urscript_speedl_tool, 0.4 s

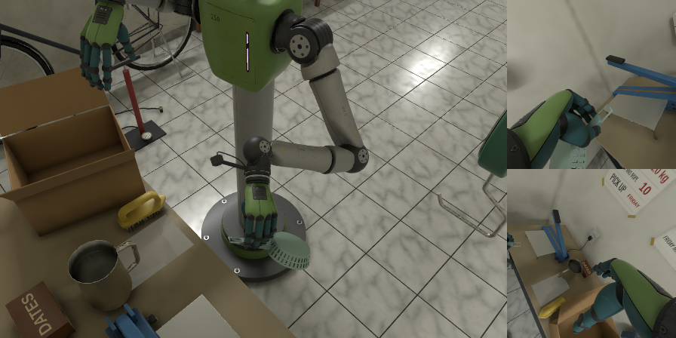R -299 541 776, 0 100 0, -31 0 -95, 96, tips 15 -12 123, 21 106 124, 4 106 125, -13 107 122, -28 104 102. L -13 865 539, -13 87 -47, -19 45 87, 13, tips 16 -32 124, 22 -61 126, 4 -60 125, -13 -55 121, -27 -57 110. Camera 1081, 0 75 66, 100 0 0

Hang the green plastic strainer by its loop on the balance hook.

speedl(in_tool([0.000, 0.000, 0.000, 0.00, 0.00, 0.00]), a=5) # right
rq_move(0) # right
set_thumb([0.000, 0.000, 0.000]) # right
set_index([0.000, 0.000, 0.000]) # right
set_middle([0.000, 0.000, 0.000]) # right
set_ring([0.000, 0.000, 0.000]) # right
set_little([0.000, 0.000, 0.000]) # right
speedl(in_tool([-0.103, -0.103, -0.082, 0.44, -0.06, -0.89]), a=5) # left
rq_move(254) # left
set_thumb([0.000, 0.000, 0.000]) # left
set_index([0.000, 0.000, 0.000]) # left
set_middle([0.000, 0.000, 0.000]) # left
set_ring([0.000, 0.000, 0.000]) # left
set_little([0.000, 0.000, 0.000]) # left
